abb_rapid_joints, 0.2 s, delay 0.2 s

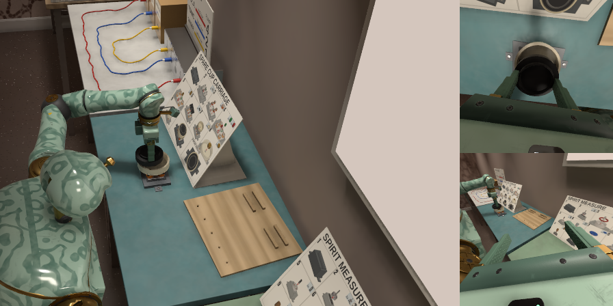R joints 44 49 70 143 -98 133 -40, 261 -312 326, 68 70 -22, 73 -63 24, 110. L joints 93 84 -67 108 -133 128 -29, 431 460 105, 0 0 -100, -13 -99 0, 68. Torso joints 224. Base. Camera 87 -950 1347, 31 69 -65, 94 -34 8
T_ROB_R: MoveAbsJ [43.9,48.7,70.3,142.7,-98.4,132.8,-40.1], vmax, fine, tool0;
T_ROB_R: g_MoveTo 110.0;
T_ROB_L: MoveAbsJ [92.8,84.2,-67.2,108.4,-132.5,127.6,-28.9], vmax, fine, tool0;
T_ROB_L: g_MoveTo 68.4;
Set_torso [224.2];
Set_base [0.0,0.0,0.0];

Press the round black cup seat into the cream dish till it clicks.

T_ROB_R: MoveAbsJ [43.9,48.6,70.3,142.8,-98.4,132.8,-40.2], vmax, fine, tool0;
T_ROB_L: MoveAbsJ [96.9,82.2,-73.4,106.4,-131.5,124.5,-27.1], vmax, fine, tool0;
T_ROB_L: g_MoveTo 58.4;
Set_base [0.0,-0.1,0.0];
